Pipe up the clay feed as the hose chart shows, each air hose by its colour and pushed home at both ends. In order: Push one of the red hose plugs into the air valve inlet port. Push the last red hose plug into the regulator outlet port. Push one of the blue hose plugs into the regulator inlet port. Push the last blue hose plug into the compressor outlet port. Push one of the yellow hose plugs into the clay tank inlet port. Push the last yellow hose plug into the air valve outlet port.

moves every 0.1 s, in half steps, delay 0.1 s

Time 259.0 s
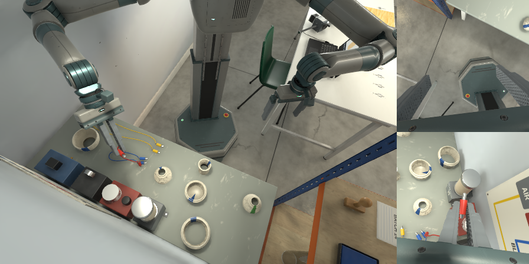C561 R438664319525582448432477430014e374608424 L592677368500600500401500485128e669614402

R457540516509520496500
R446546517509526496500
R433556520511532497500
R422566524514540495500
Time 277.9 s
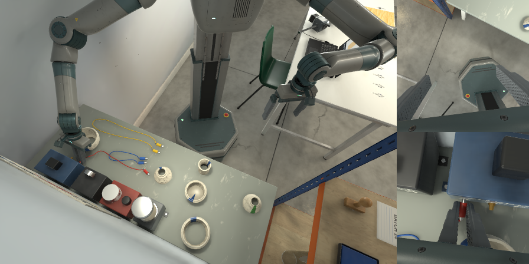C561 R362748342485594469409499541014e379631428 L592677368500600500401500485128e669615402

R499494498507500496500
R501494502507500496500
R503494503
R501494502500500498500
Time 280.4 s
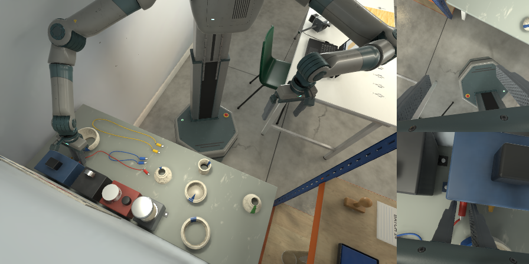C561 R362747342488596475409500542025e379631426 L592677368500600500401500485128e669615403

hold
R501498504495500503500
R502496507488500505500
R506494510486500507500
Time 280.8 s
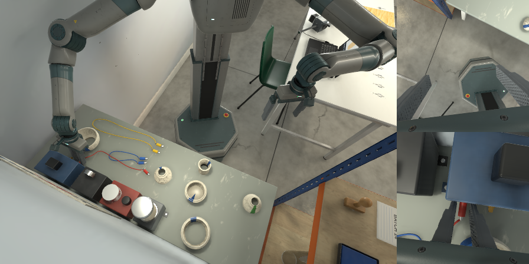C561 R362748342488596474409500542025e379631427 L592677368500600500401500485128e669615402

hold
hold
hold
hold
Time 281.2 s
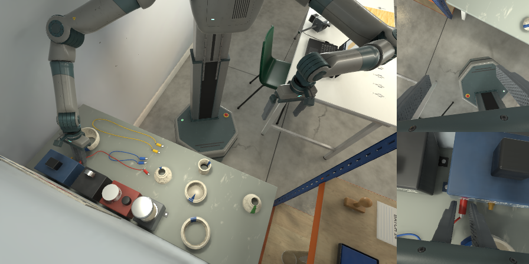C561 R362747343485594469409500542025e378629429 L592677368500600500401500485128e669615403

hold
R501496502500500500475
hold
hold
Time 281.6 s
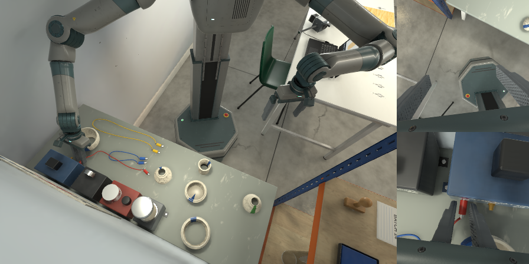C561 R362747342485594469409500542023e378629429 L592677368500600500401500485128e669615402

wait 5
R501496504
hold
hold
R500496500
R497496495
R496496491
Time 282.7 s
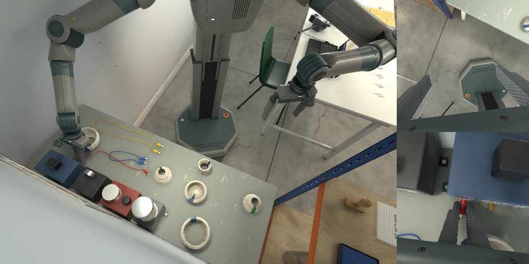C561 R362747342486594469409500541014e378629429 L592677368500600500401500485128e669615403

R493496488
hold
hold
R494496490
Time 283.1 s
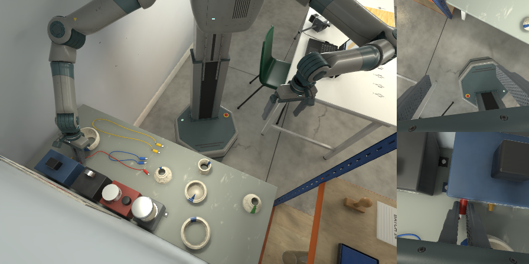C561 R362747342486594470409500541014e379630428 L592677368500600500401500485128e669615402

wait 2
R498496500
R502496509e495488503
R504496509
hold
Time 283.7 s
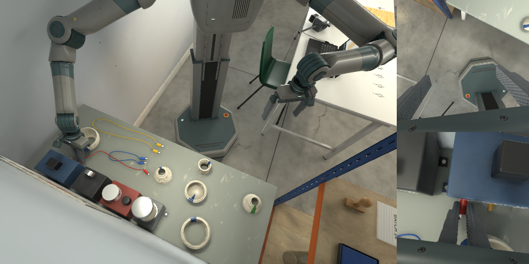C561 R362747342486594469409500541014e378629428 L592677368500600500401500485128e669615402

R504496507500500500500
R504496507
hold
R504496507500500500521
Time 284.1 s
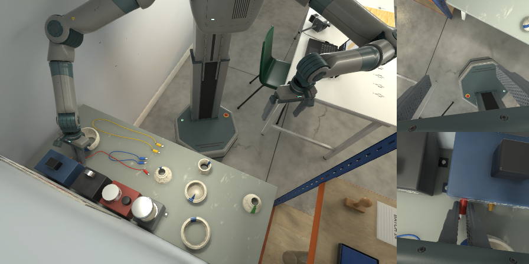C561 R362747342486594468409500541014e378628429 L592677368500600500401500485128e669614403

R502496507
R501494502
hold
R502494499
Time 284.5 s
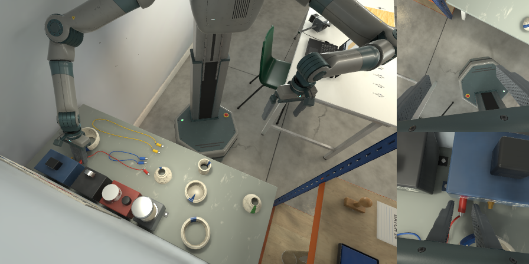C561 R362747343486594468409500542035e378628429 L592677368500600500401500485128e669614403

R503470503
R506438508500498500500
R522408510500492500500
R546400507500482500496
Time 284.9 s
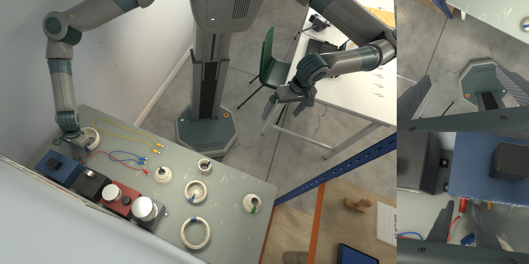C561 R363743343486594468409500541035e376624430 L592678368500600500401500485128e669614402

R581416498500466500500
R608440490500452500500
R626462482500444498500
R631470481500440498500
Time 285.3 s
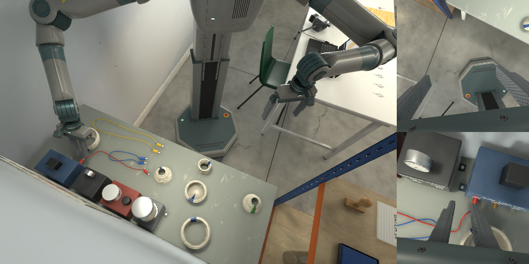C561 R374729343491594466403500525031e372612432 L592677368500600500401500485128e669614403

R634478482500440498500
R636486485500438500500
R636496485500438500500
R636506485500438500500
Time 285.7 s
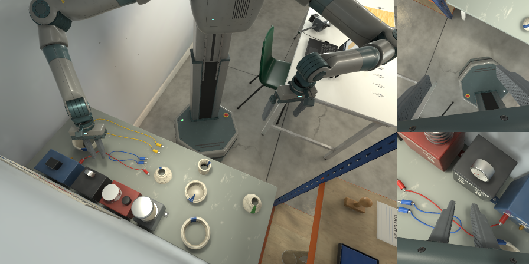C561 R396725339503594466401500490031e373614430 L592677368500600500401500485128e669614402

R634516484500440498500
R632526484500440498500
R630532485500440500500
R625534486498442500500e544568449
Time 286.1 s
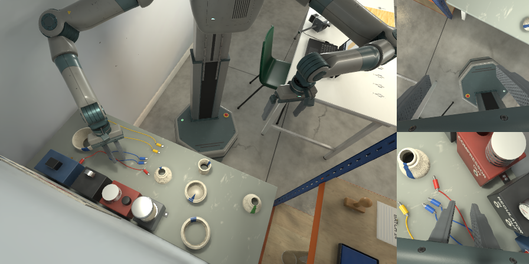C561 R419728336516594470411500454031e377624425 L592677368500600500401500485128e669614402

R612530491498448500500
R591522492500458500500
R557512496500474500500
hold
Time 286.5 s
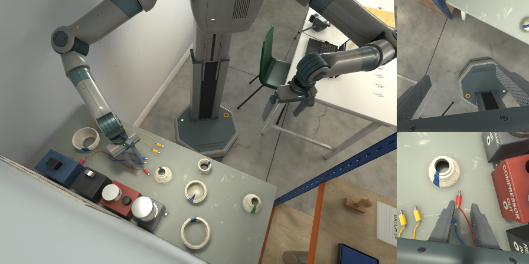C561 R439733334525594476430500429031e384634418 L592677368500600500401500485128e669615402

hold
R501498502
hold
hold
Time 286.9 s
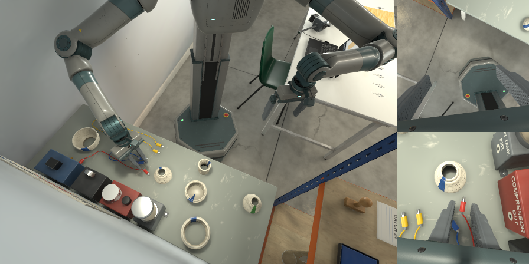C561 R442734333526594477434500425031e386636416 L592677368500600500401500485128e669615402

hold
hold
R501498502
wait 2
R502522500
R500546498500502500500
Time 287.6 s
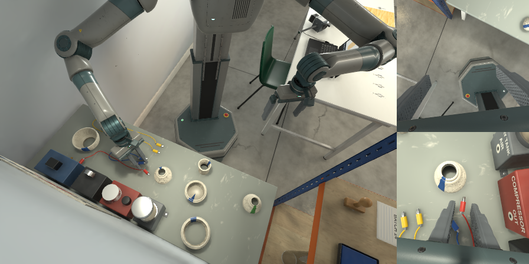C561 R442734333526594477434500425031e386636416 L592677368500600500401500485128e669615402

R500572498
R499582498500504502500
R500576498
R500562500
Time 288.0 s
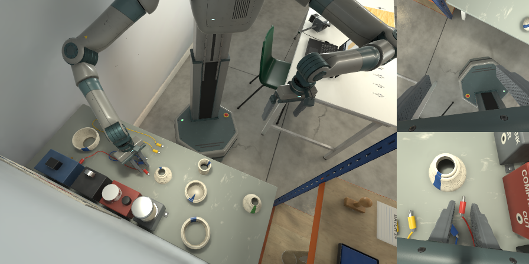C561 R442747332526594477433500426031e389642415 L592677368500600500401500485128e669615402

R500548502
R501540502
R501526502
hold
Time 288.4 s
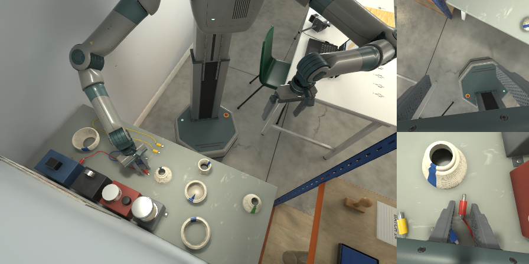C561 R442756332525594477432500426031e393648414 L592677368500600500401500485128e669615402

hold
hold
hold
R500498502500500500470
hold
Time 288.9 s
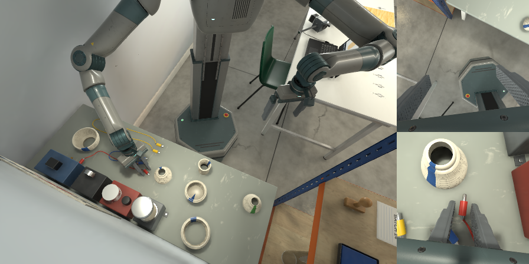C561 R442757332525594477432500426031e394649414 L592677368500600500401500485128e669615402

hold
hold
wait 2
R497468503
R491436504
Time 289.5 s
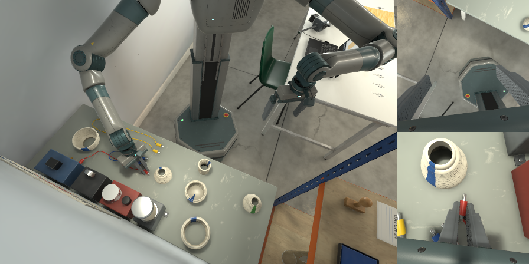C561 R442757332525594477432500426013e394649414 L592677368500600500401500485128e669615402

R469404507
R452394511500502500500
R431394512500512500500
R418404512500524498500
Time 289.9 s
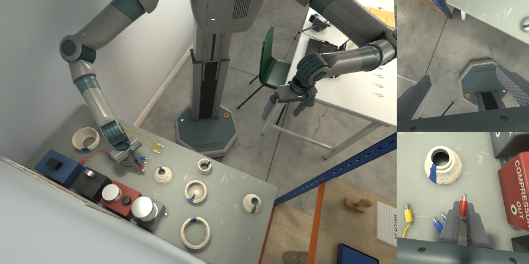C561 R436742333524594476432499427013e388640417 L592677368500600500401500485128e669615402

R411432511500544498500
R405462509500562500500
R407486508500574500500
R405496507500580500500
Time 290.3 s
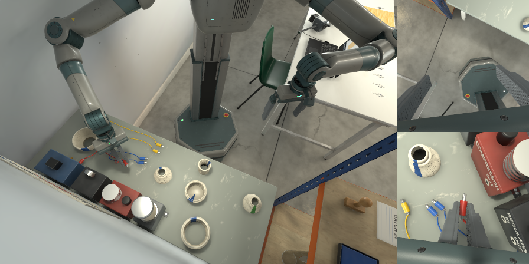C561 R420731335517594471414500449013e379628423 L592677368500600500401500485128e669615402

R407498510500580500500
R407498510500580502500
R408500512500580502500
R409502510500580502500
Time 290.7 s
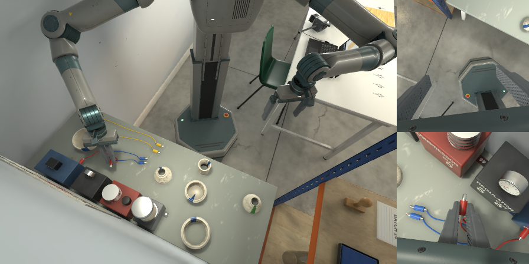C561 R404731336502594466400500494013e377624427 L592677368500600500401500485128e669615402

R414514507500574500500e504510499
R422530505500566500500
R447550499500544502500
R472564495500522502500
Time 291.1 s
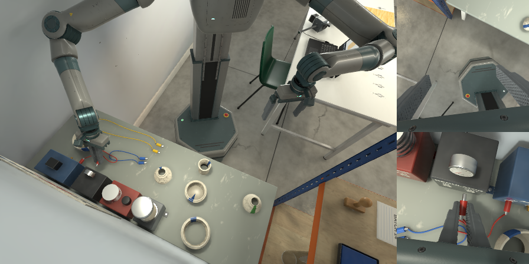C561 R389735337488594469407500536013e377625428 L592677368500600500401500485128e669614402

R491568494
R499560498
R502540500
hold
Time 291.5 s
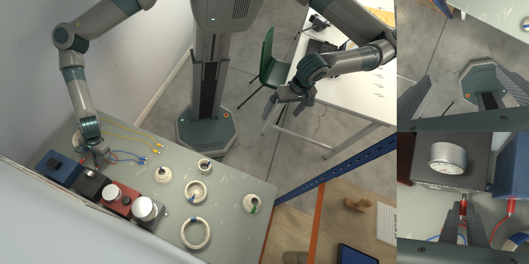C561 R387746335486594469409500542013e381634426 L592677368500600500401500485128e669614402

hold
hold
R498496500502500499500
R497494495503500497500
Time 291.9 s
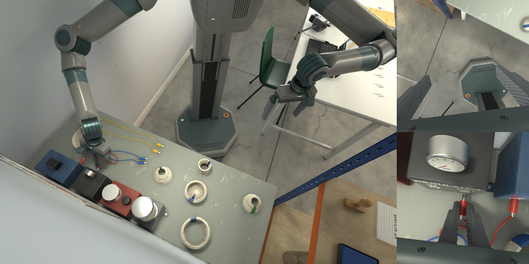C561 R387748336486594469409500541013e382636426 L592677368500600500401500485128e669614402

R494494490
R495496488
R494496484
R490496481
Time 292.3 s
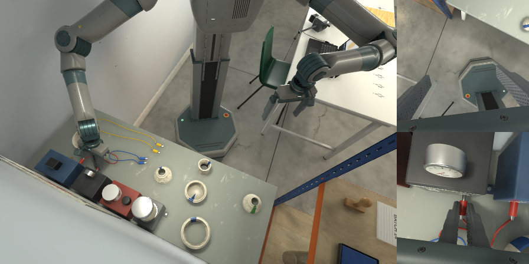C561 R386747334487595471409500541013e383637424 L592677368500600500401500485128e669614402

R489496477500500502500
R488496474
hold
hold
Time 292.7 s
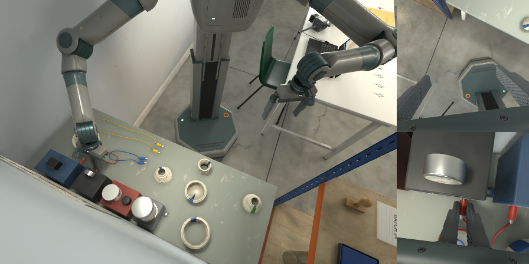C561 R385747332487595473409500541013e384638422 L592677368500600500401500485128e669614402

hold
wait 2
R499496498
R502496507
hold
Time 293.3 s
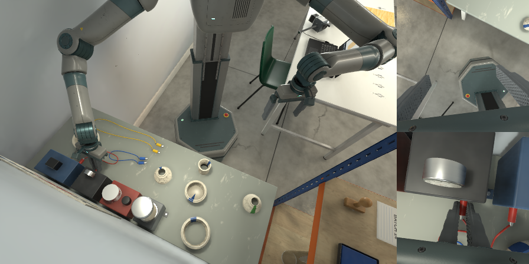C561 R385747331487595472409500541013e384638422 L592677368500600500401500485128e669615402

hold
hold
hold
R503494505500500500521
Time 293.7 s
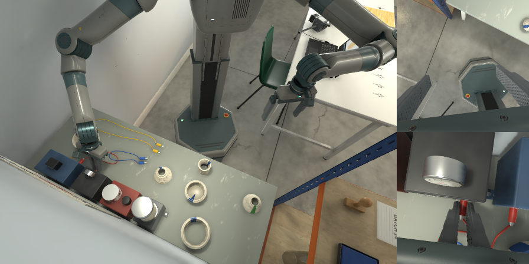C561 R385748331487595471409500541013e384638423 L592677368500600500401500485128e669614402

R501494502
hold
R501492502
R504466507
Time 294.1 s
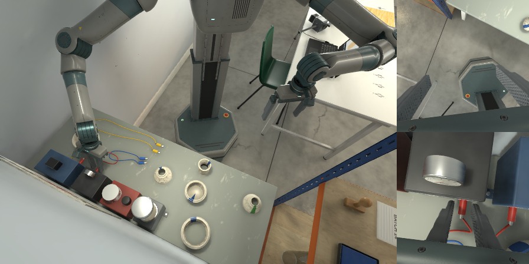C561 R385747332487595471409500541034e383637423 L592677368500600500401500485128e669614403

R507436512500498500500
R520414517500484500500
R536412521500466500486
R555438520500446500500
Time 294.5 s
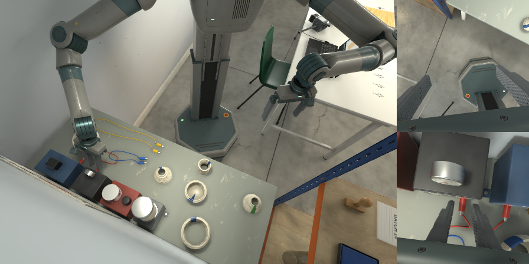C561 R386739333487595470408500539034e380631425 L592677368500600500401500485128e669614402

R566470517500430500500
R573494514500420498500
R573502512499418498500
R571502514498418500500
